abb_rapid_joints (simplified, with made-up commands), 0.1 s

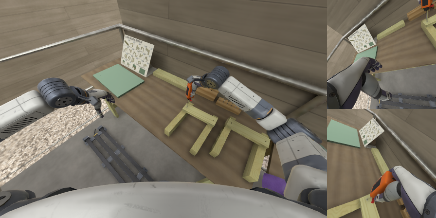R joints 52 42 -52 104 42 -69 44, 613 -159 233, 8 14 -99, 98 15 11, 38, tips 10 16 128, 21 69 129, 3 69 125, -10 42 58, -22 41 53. L joints 38 74 -39 129 60 -67 36, 466 285 255, 1 0 -100, -96 26 -1, 81, tips 15 1 125, 21 -95 125, 4 -95 126, -12 -96 122, -27 -94 107. Torso joints 740. Base. Head 0 52. Camera 120 1 685, 62 0 -79, 0 -100 0
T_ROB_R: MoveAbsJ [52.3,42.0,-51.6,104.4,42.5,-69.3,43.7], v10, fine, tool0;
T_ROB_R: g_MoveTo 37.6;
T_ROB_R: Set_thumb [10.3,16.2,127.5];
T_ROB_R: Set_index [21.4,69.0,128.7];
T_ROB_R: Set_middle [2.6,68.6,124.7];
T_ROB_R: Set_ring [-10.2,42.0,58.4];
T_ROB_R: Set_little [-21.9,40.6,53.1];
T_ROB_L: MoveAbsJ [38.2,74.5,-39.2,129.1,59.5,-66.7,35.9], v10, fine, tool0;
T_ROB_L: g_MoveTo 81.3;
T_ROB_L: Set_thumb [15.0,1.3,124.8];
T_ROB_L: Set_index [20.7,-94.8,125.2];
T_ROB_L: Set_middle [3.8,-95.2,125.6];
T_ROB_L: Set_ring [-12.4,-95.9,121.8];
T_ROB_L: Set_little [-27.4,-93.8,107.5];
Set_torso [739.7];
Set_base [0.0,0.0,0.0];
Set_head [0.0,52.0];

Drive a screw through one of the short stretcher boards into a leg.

T_ROB_R: MoveAbsJ [52.0,41.8,-51.7,104.2,41.4,-70.0,45.1], v80, fine, tool0;
T_ROB_R: g_MoveTo 22.6;
T_ROB_R: Set_thumb [13.9,37.5,125.3];
T_ROB_R: Set_index [21.0,62.6,127.8];
T_ROB_R: Set_middle [3.7,52.9,118.4];
T_ROB_R: Set_ring [-10.0,42.3,58.0];
T_ROB_R: Set_little [-21.7,40.6,53.0];
T_ROB_L: MoveAbsJ [38.5,74.0,-39.2,128.8,59.6,-67.2,35.7], v20, fine, tool0;
T_ROB_L: g_MoveTo 81.2;
T_ROB_L: Set_thumb [15.1,0.8,124.6];
T_ROB_L: Set_middle [4.0,-96.1,125.0];
T_ROB_L: Set_ring [-12.3,-95.6,121.8];
T_ROB_L: Set_little [-27.7,-95.2,106.9];
Set_torso [738.8];
Set_base [-0.1,-0.1,0.0];
Set_head [-0.2,52.0];
